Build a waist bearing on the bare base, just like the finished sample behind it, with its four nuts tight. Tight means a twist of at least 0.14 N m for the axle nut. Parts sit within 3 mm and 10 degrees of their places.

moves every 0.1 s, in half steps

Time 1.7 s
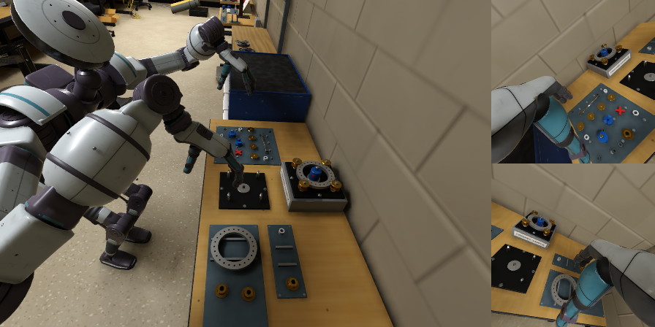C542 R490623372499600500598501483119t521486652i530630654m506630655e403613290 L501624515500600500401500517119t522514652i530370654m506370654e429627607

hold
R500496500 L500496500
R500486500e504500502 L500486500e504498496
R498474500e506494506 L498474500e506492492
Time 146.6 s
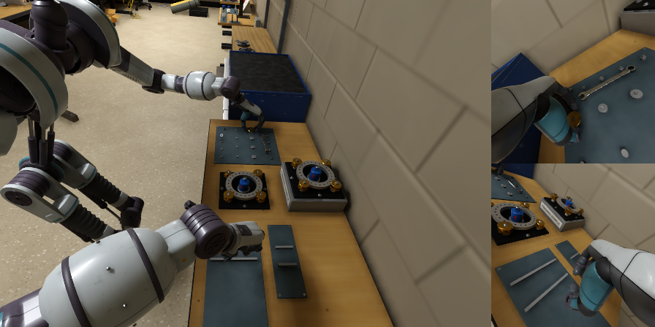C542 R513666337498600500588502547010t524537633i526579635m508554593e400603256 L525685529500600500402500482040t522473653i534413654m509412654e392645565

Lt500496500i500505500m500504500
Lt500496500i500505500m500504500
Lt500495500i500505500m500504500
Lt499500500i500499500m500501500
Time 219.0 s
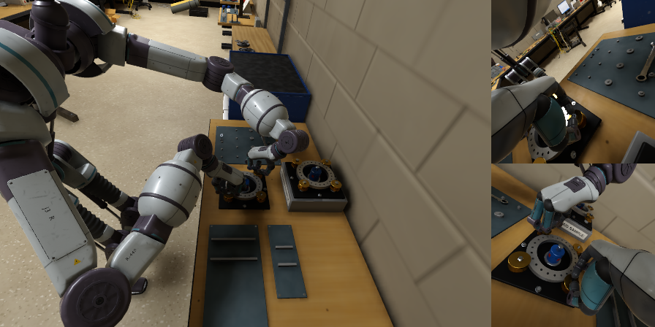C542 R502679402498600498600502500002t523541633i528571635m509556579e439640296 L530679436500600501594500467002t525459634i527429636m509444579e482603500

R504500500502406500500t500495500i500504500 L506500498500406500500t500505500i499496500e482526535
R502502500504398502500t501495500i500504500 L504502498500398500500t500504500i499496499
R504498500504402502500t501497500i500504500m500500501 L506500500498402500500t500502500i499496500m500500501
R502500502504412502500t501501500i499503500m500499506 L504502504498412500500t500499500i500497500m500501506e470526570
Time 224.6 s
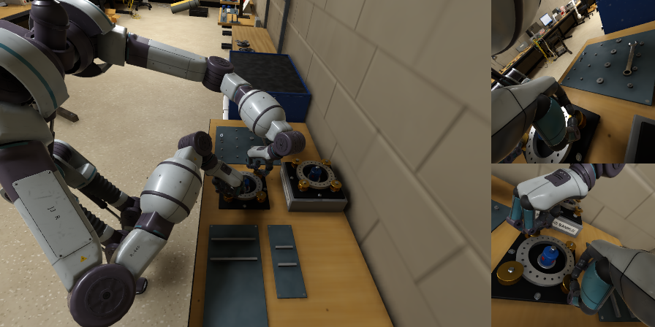C542 R501679401499600501596501473000t522543634i527569635m509556579e439644300 L530679436500600500582500442000t524457634i527430635m509444579e482603500

R502502502496504500500
hold
hold
R502502504498496500500t502506497i501496497 L500502500500496500500t500493497i501504498e502494500
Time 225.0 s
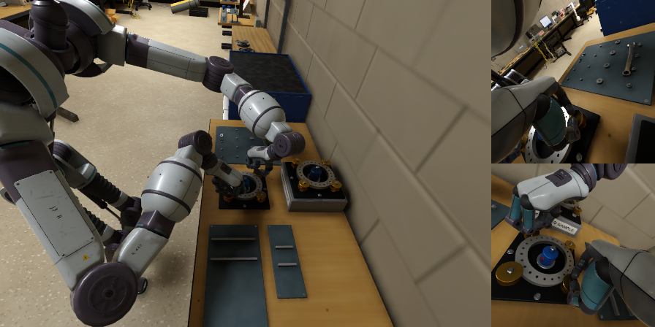C542 R501679401499600500596501472000t522543634i527569635m509556578e440645301 L530679436500600501581500442000t525457634i527431635m509444579e482602499

R502502504500490500500t500501499i500499499 L502502500500492500500t500498499i500501499e504488500
R502500504500484500500t500499500i500501500 L502502498498484500500t500501500i500499500e502494500
R502500502500474500500 L502502498500474500500
R502502502500450500500t501499500i500501500e491454447 L504502498500450500500t500502500i500499500
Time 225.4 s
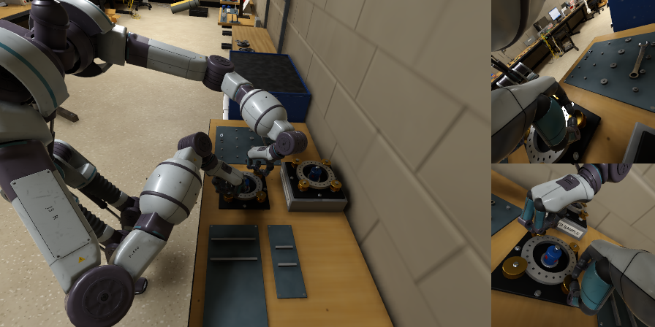C542 R502679402499600499599501487001t522542634i527570635m509556578e439642299 L530679436500600501589500455001t525458634i527429635m508444579e482601499

R502502500500424502500t501498500i500502500 L506502498500426500500t500502500i500499500
R502500498502406502500t500496500i499504500 L506500498498408500500t500505500i499496500e484526537
R502500500504398502500t500495500i499506500m500499505 L506500500498398500500t500504500i499495500
R504500500504402500500t501498500m500500507 L506500502498402500500t500502500m500500501
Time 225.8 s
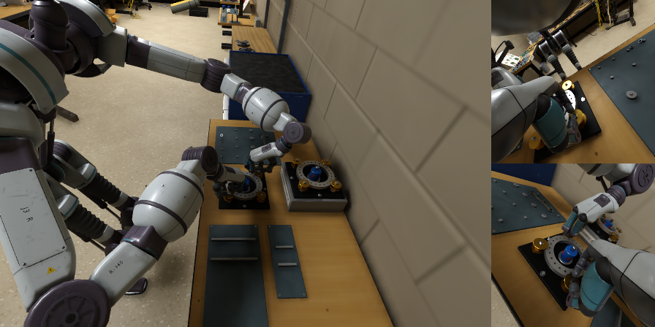C542 R502680402499600498586502551007t523537634i527575635m509555581e437628285 L531679435500600502598499519007t524462634i527425635m508444579e479607506

R504498502504412500500t501501500m500500507 L504500504498412500500m500501506e468526568
R504498502504420502500m499500508 L504500502496418500500t500499500m500500507
R504500500504422502500m499500507 L504500502496422500500t500499500m500500507e464518574
R502502502504422502500m500499506 L502502502496424500500m500500507
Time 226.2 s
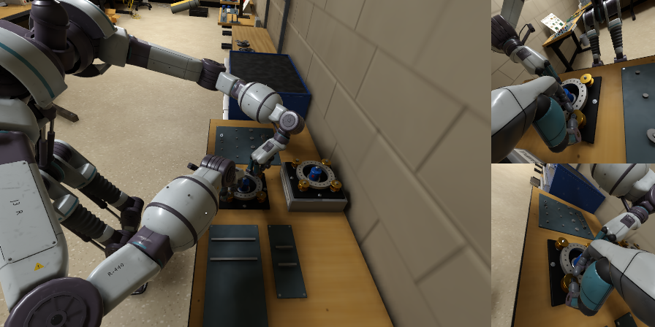C542 R503680403500600498544502590007t523539634i526577635m508555591e440617280 L532680436500600502572499569007t524461634i526423635m508445587e473611519

R502500502504424502500m500500502 L502498504498424500500m500501506
R502498504502422504500m500500502 L502498504498422498500t500499500m500500503
R500500504502418504500m500500501 L502500504498418498500m500500502e449508579
R500500504500412502500 L502502506496414498500m500500502
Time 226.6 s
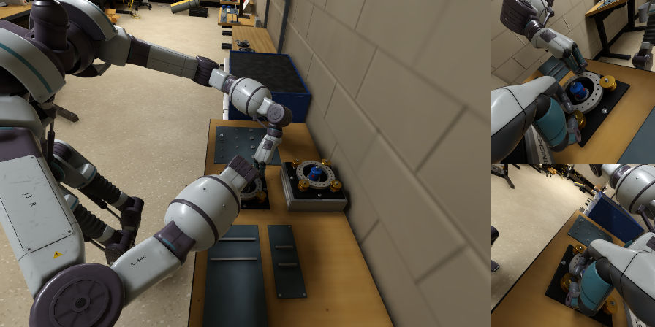C542 R503680404500600499490500599006t524539634i526577635m509554593e448614284 L532680436499600503524498597005t524460634i526423635m509445591e464614534

R498500504500412502500 L502500506496412498500
R498498504500414504500e562502564 L500502504498414498500
R498498504500416504500 L498498502498418498500e453512551
R498498504498418502500 L496500502498420496500e444552531
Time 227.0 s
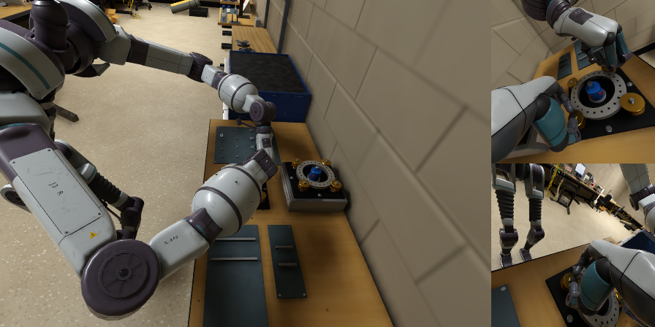C542 R502679404499600501435499576006t524539634i526577635m509554593e459614296 L533680437498600502464498593005t524460634i526423635m509446593e455615546

R496502504498418502500 L496502502498418496500e433596508
R498498502498416502500 L498500504498416496500e438600490
R498500502498424502500 L500498504500426496500
R500498502496454500500 L502496502500456496500
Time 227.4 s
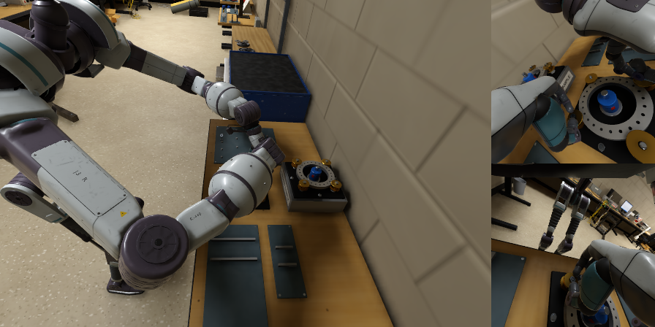C542 R502679405499600501405499532006t524539634i526577635m509554593e469614308 L532680438499600500421499562005t524460634i526423635m509446593e444631545

hold
hold
L500500500502500498500
L500500500
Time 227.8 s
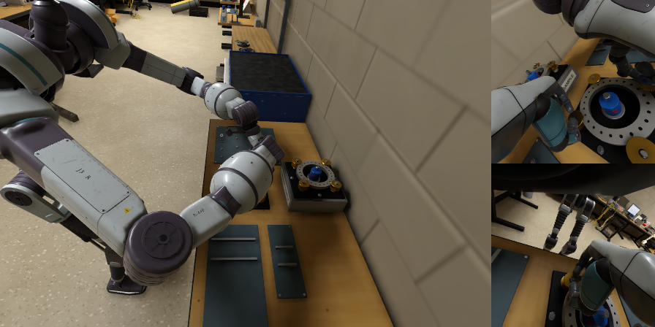C542 R502679405499600499404499529006t524539634i526577635m509554593e470613310 L532680438500600501420500560005t524460634i526423635m509446593e443632545

hold
Rt500503500i500497500 Lt499498500i500503500
Rt501505500i501495500 Lt500495500i501505500
hold
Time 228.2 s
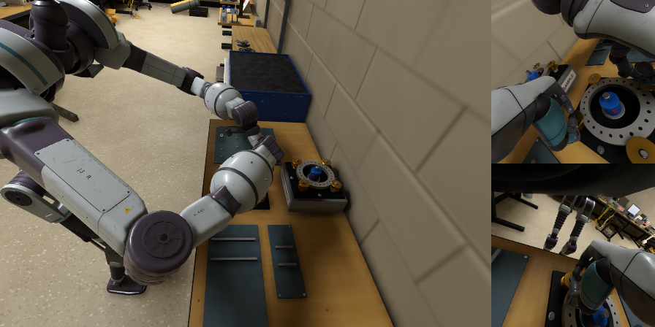C542 R502679405499600499404499529001t524542634i527574636m509554593e470613311 L532680438500600501420500560001t524458634i527427636m509446593e443633545

Rt501504500i501495500 Lt500499500i501505500
Rt500503500i500499500 Lt500501499i500505500
Rt500503500i499500500 Li500505500
Rt500499499i500499499 L500502500t500499499i500501499
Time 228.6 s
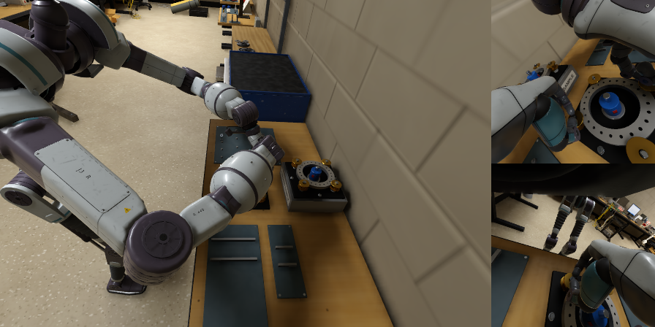C542 R502679405499600499404499529000t524546634i527573636m509554593e470613311 L532679438500600501420500560000t524459633i527431636m509446593e443632545

Rt501501498i501495498m500500499 Lt501496499i501502498m500500498
Rt500502498m500500496 Lm500500496
Lt500495499i500503499
R502502498500510500500i501495498m500500496 L500502498500510500500i500504498m500500496
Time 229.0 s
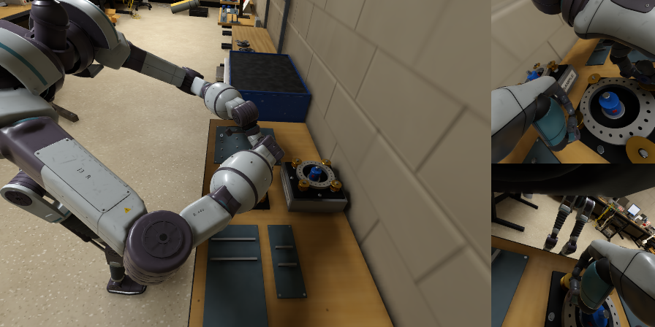C542 R502679405499600499405500530000t524545633i527572636m509554589e470613311 L532679438500600501420500560000t524457633i527430635m509446589e443632545

R502502500500540500500t500504498i501494497m500500496 L500502496500540500500t501495498i501505498m500500496
R502502500500568500500t501505498m500500496e461506448 L502504494500568502500m500500496
R502504498502580500500t501506497i501494497m500500496 L502504492500582502500t501494497i501506497m500500496e546430505
R502504498502582500500t501507497i501494497m500500496 L500504492500582500500e556420499
